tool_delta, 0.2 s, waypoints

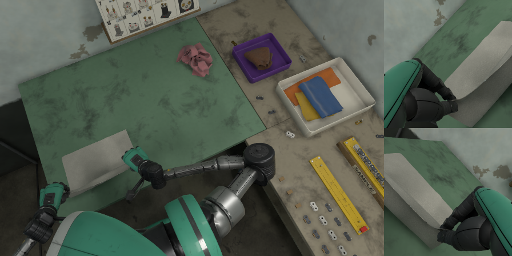R -236 1112 323, -18 97 17, -70 -25 66, 0, tips 15 38 126, 17 51 125, 6 44 65, -10 42 58, -21 41 52. L -468 1111 214, -3 97 24, 11 24 -96, 0, tips 15 -41 126, 17 -53 126, 6 -45 63, -10 -43 56, -22 -41 51. Base. Camera 2042, 0 92 39, 100 0 0

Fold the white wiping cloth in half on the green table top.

R497510495509499502500t501519494i502486495m500500499r500500499l500500499 L498489494492499499501t501485495i502516494m500500500r500500500l500500501 B500500500
